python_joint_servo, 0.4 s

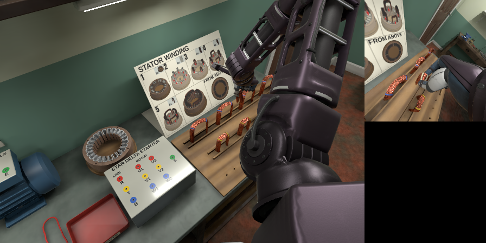R joints 32 136 -100 121 56 -46 150, 8 -580 170, 8 -6 -99, -69 -72 -1, 0, tips 13 31 104, 14 47 105, 5 37 58, -8 35 51, -18 34 46. Torso joints 695. Base. Camera 210 4 674, 1 -67 -74, -100 3 -4
arm.servo_j([0.564, 2.376, -1.744, 2.117, 0.975, -0.804, 2.623])
arm.gripper.move(0.000)
arm.move_thumb(0.013, 0.031, 0.104)
arm.move_index(0.014, 0.047, 0.105)
arm.move_middle(0.005, 0.037, 0.058)
arm.move_ring(-0.008, 0.035, 0.051)
arm.move_little(-0.018, 0.034, 0.046)
torso.move(0.695)
base.move(0.000, 0.000, 0.000)

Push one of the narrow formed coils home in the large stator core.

arm.servo_j([0.594, 2.377, -1.698, 2.192, 0.797, -0.790, 2.587])
arm.move_thumb(0.014, 0.033, 0.103)
arm.move_index(0.014, 0.046, 0.104)
arm.move_ring(-0.009, 0.035, 0.051)
